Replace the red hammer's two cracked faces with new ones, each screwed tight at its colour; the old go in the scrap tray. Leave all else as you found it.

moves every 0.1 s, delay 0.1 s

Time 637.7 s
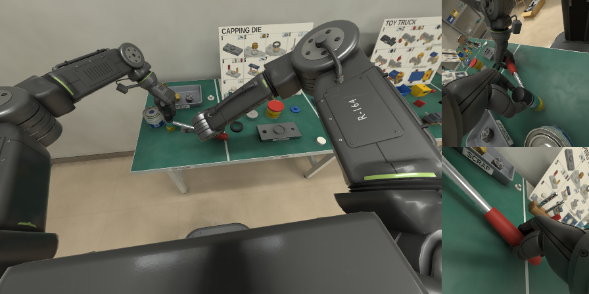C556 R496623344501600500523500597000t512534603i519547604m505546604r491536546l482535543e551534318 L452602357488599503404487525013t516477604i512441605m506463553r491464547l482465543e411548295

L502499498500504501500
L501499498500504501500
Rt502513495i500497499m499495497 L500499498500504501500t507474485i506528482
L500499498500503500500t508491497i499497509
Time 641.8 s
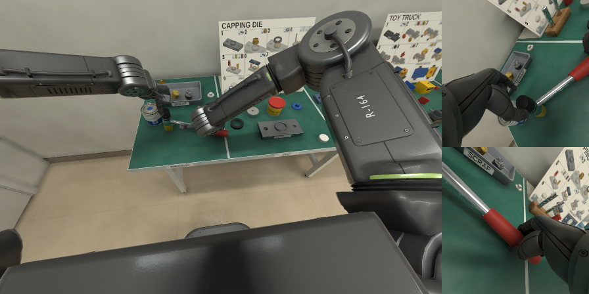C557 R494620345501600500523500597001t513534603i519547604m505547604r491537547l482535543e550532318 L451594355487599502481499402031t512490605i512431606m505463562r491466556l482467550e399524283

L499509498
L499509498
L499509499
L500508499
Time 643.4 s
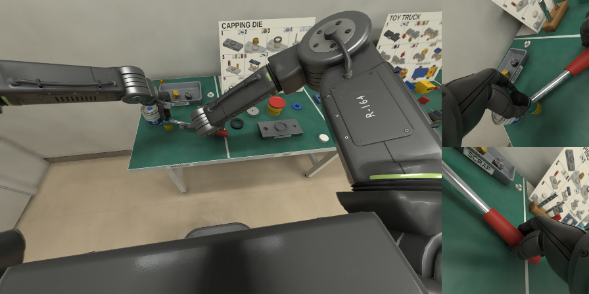C557 R494620345501600499523500597000t513534603i519547604m505547604r491537547l482535543e550532318 L450599355487599502481499402019t512483605i512440606m505463562r491466556l482467550e398527284

Lt501488497i502513496m500500498r500500498l501500499
Lt502481494i503520493m500500497l501500498
Lt502478494i503521493r500500497
Lt502478494m500500497l500500498
Lr500500498l500500498
Lm500500497r500500498
Lt502474491i504525491r500500498l500500498
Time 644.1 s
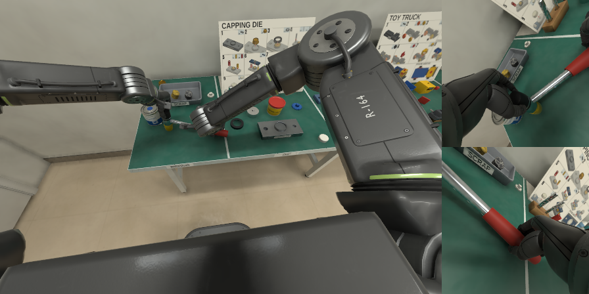C557 R494620345501600500523500597000t513534603i519547604m505547604r491537547l482535543e550532318 L450599355487599502481499402016t513481604i512442605m505463558r492466552l482467547e398527284

Lt504461482i507536481m500500498r500500498
Lt506457477i509540476m500500498r500500498l500499498
Lt506457477i509542475m500500498r500499498
Lm500500498r500499498
Li509543474m500499498l500499499
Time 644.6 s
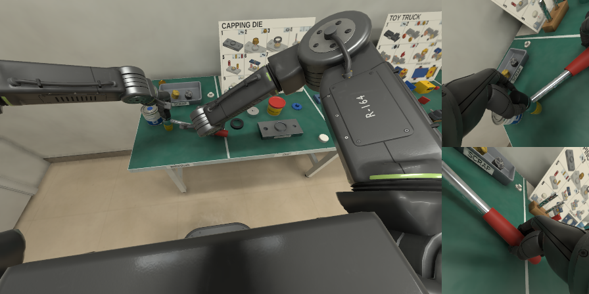C557 R494620345501600500523500597000t513534603i519547604m505547604r491537547l482535543e550532318 L450599355487599502481499402014t513479604i512441605m505463554r492466549l482466544e398527284

hold
hold
L501499499499502501500t505460478i509545473r500499499
L501499499499504501500
L501499499499506500500
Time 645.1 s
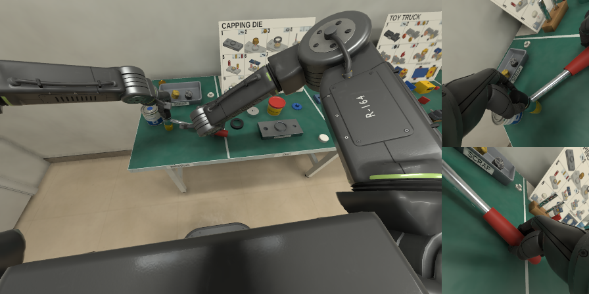C557 R494620345501600499523500597000t513534603i519547604m505547604r491537547l482535543e550532318 L450599355486599501480498402014t512478604i512440605m505462553r492465548l482465543e398527284

L500499499499507500500
L500499499499508500500
L501499499499508500500
L501499499499508500500t504462479r500499499
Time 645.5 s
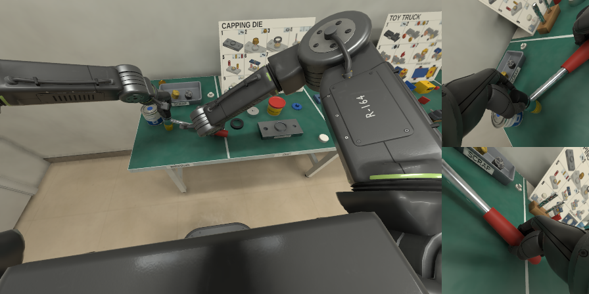C557 R494620345501600499523500597000t513534603i519547604m505546604r491537547l482535543e550532318 L450599355486599501473497404014t514477604i512439605m505462553r492465547l482465543e397527283

L501499498499508500500
Rt501512496i499495498 L501499498499508500500e500498500
L501499498499508500500
L501499499499508500500
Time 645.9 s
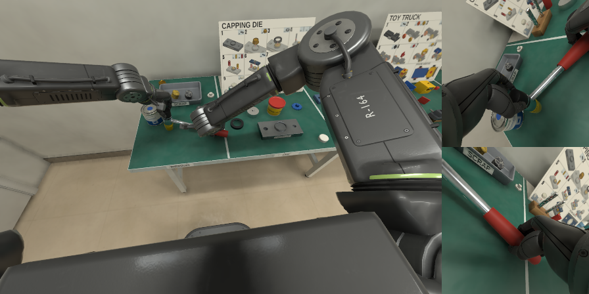C557 R494620345501600499523500597000t513534603i519547604m504547604r491536547l482535543e550532318 L450599354487599501465496406014t516477603i512439605m505462553r492464547l482465543e397528283

L502499499499509500500t501463480i510547472
L502499499499509500500
L501498499499509500500
L501499499498508500500t499463480
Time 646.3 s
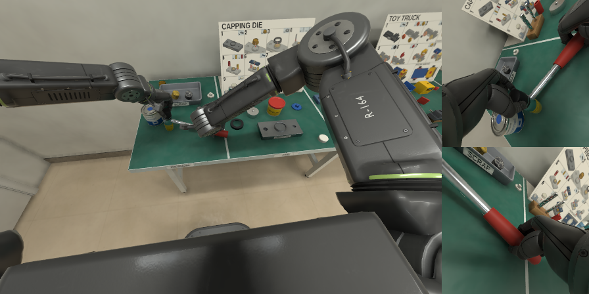C557 R489621345501600499523500597000t512534603i519547604m504547604r491536547l482535543e545533318 L445600354487599502457496410013t517476603i512439605m505462553r492464547l482465543e392528282

L501498498498508500500
L501498498499508500500
L501498498499508500500t497464481
L501499498499507500500
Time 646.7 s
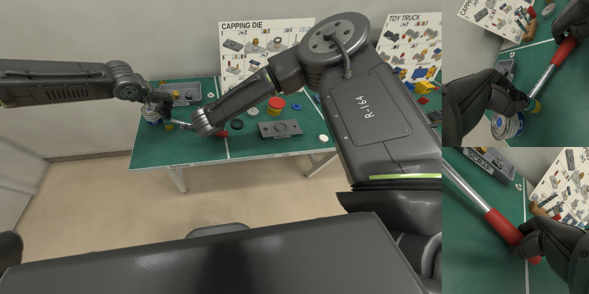C557 R489621345501600499523500597000t512534603i519547604m504547604r491536547l482535543e545533318 L445600354487599501449494414012t517475603i512438605m505462553r492464547l482465543e391529282

L501499498499506501500
Lt496466481i510548470
L501498498499504500500
hold
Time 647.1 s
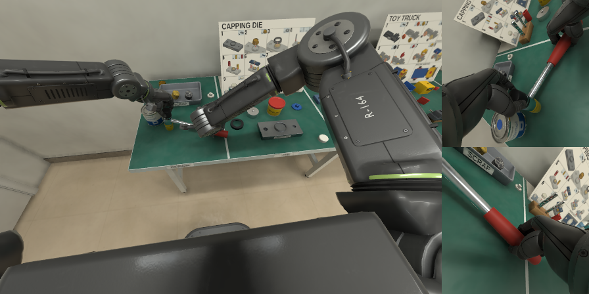C557 R489621345501600500523500597000t512534603i519547604m504547604r491536547l482535543e545533318 L445600354486599501445493417012t517474603i512438605m505462553r492464547l482465543e391529282

L501498498500504500500
Lt494466481i509548471
L502499498500504500500
L502499499499504500500
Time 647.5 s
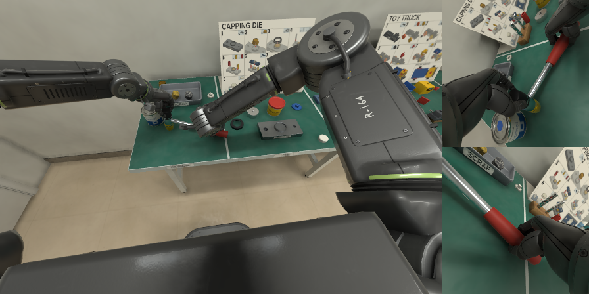C557 R489621345501600500523500597000t513534603i519547604m504547604r491536547l482535543e545533318 L445600354487599502443494418012t517474603i512438604m505462553r492464547l482465543e390530282

hold
L499498499499503501500t500469483i507547472
L499498499499503501500
hold
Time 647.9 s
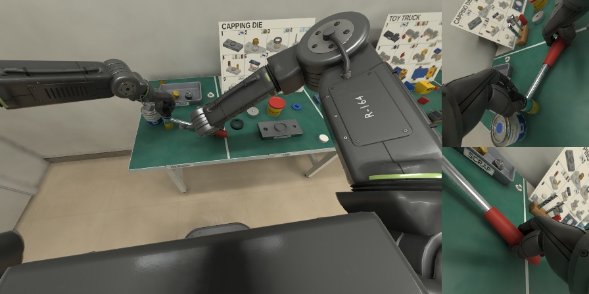C557 R489620345501600499523500597000t514534603i519548604m504546604r491536546l482535543e545533318 L446600354487599501440493420009t512472603i514439604m505462553r492464547l482465543e391530282

Rt499511495
hold
hold
L501499499500500500500
hold
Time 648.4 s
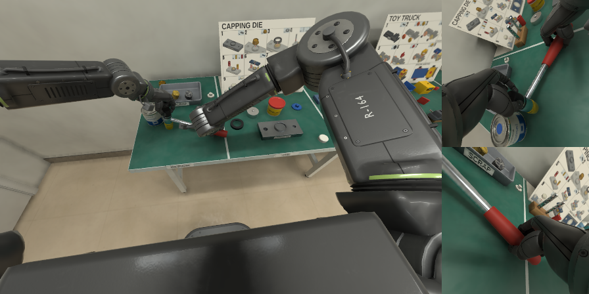C557 R489620345501600499523500597000t514535603i519548604m504546604r491536546l482535543e545533318 L446600354487599501439492421008t511471602i514440604m505462553r492464547l482465543e391530282

hold
Lt508472482i505536478
Lt508487493i500501504
Lt507490496i499495510
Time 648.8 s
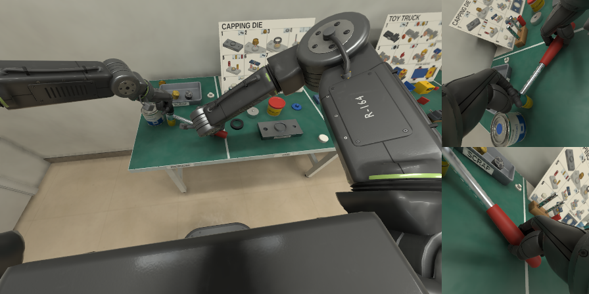C557 R489621345501600499523500597000t514534603i519548604m504545603r491536546l482535543e545533318 L446600354487599501439493421000t509450591i519481583m505461552r492464547l482465543e390530282

Li499497506
Rt497511495i499493498 Lt503501502i498488509m500502502r500501501l500500501
Lt502524510i495469513m500504505r500502505l501502503
Lt499539511i495460513m500502505r500501506l500501504
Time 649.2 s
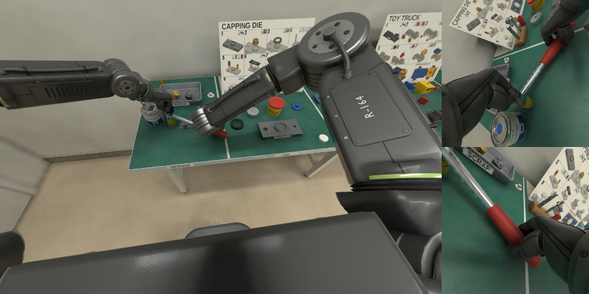C557 R489621345501600499523501597000t514535603i519548604m504545603r491536546l482535543e545533318 L446600354487599501439492421000t511449593i518476592m505461554r492464547l482465543e391530282

Lt500539509i496459509m500501507r500501507l500502505
Lt502530505i497470504
Rt497511496m501498499 Lt503513501i498482500m500501503l500501503
Lt503505500i499488499m500500501
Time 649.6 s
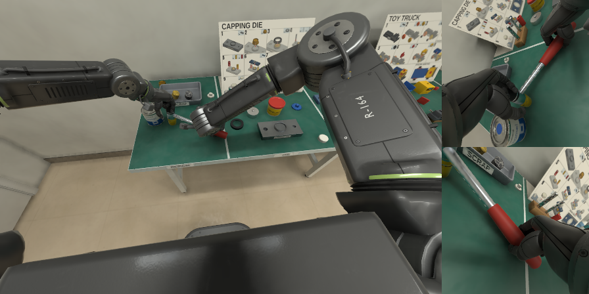C557 R489621345501600499523501597000t513534602i519548604m504545603r491536546l482535543e545533318 L446600354487599501439492421025t510487604i513435605m505464561r492466554l482467549e391530282

Li499491499m500500501
L500494501
Rm500499500 L500489502500501500500
L500485504500507500500i498498500
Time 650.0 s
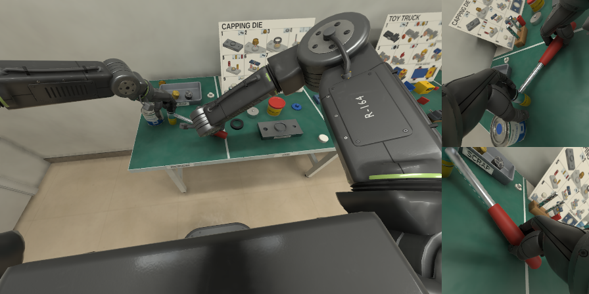C557 R489621345501600499524501597000t513534603i519548604m506544603r491536546l482535543e545533318 L446600354487599501439492421034t513492604i513426605m505464562r492466555l482468550e391530282

L501483504499513501500
L501484503498518501500i498501501
L501486501497523500500i498502501
L502491500496532500500i499504500
